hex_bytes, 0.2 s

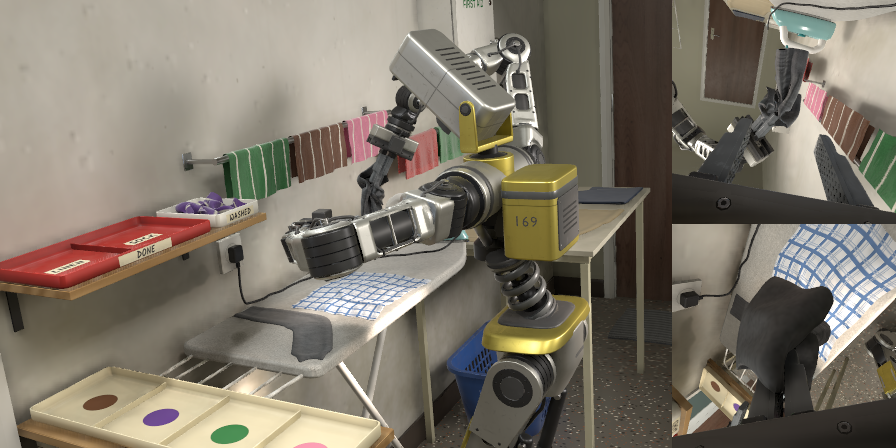R 63 340 1819, -49 87 -7, 85 49 18, 4. L -28 393 1640, 40 2 92, -92 -2 40, 60. Base. Camera 1513, -2 24 97, 99 10 0

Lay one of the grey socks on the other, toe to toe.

7F781D80076587B95FFFF7DE8108288197E77FB745800800800
